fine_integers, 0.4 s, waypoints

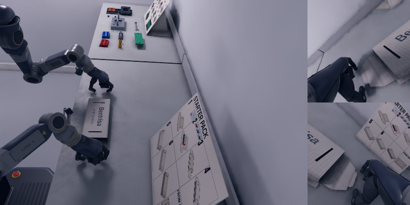R 461 -185 856, 0 0 -100, 100 1 0, 34, tips 15 13 110, 15 81 111, 6 43 74, -10 40 66, -22 39 59. L 453 257 856, 0 0 -100, -100 -1 0, 34, tips 15 -13 110, 15 -81 111, 7 -44 75, -10 -40 66, -22 -39 60. Base. Camera 571 -805 1634, 12 78 -61, 99 -7 10
46070,-18457,85573,-22067,-22333,15,3418,1523,1278,11005,1539,8055,11129,633,4337,7441,-983,4030,6614,-2165,3910,5915,45254,25739,85580,-22371,22054,-45,3408,1532,-1307,11037,1527,-8060,11113,651,-4370,7471,-987,-4050,6628,-2164,-3931,6004,0,0,0

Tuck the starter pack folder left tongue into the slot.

45442,-17844,84756,-22037,-22363,30,3405,1515,1256,11008,1496,8032,11092,631,4338,7451,-984,4033,6629,-2134,3905,5896,45185,25111,84989,-22342,22076,-35,3368,1528,-1311,11042,1502,-8032,11173,649,-4371,7481,-987,-4048,6667,-2148,-3933,6013,0,-4,-1
